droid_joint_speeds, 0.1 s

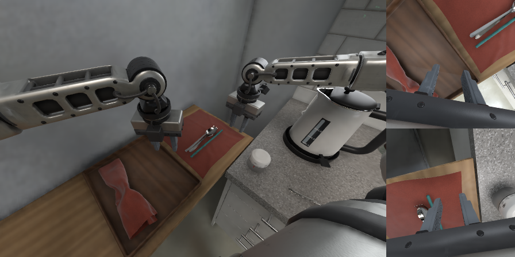R joints 101 67 -113 104 -86 76 -78, 416 -334 65, -2 5 -100, -92 -39 0, 32. L joints 89 8 -89 96 -92 89 61, 383 -54 116, 3 -4 -100, -46 -89 2, 41. Torso joints 478. Base. Head -22 45. Camera 115 -31 444, 66 -27 -71, -37 -93 0

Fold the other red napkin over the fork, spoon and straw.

[-0.05, 0.03, -0.01, 0.00, -0.03, -0.05, -0.07, 0.71, -0.05, -0.24, -0.07, -0.10, -0.08, -0.07, -0.40, 0.65, 0.000, 0.000, 0.000, 0.00, 0.00, 0.00]
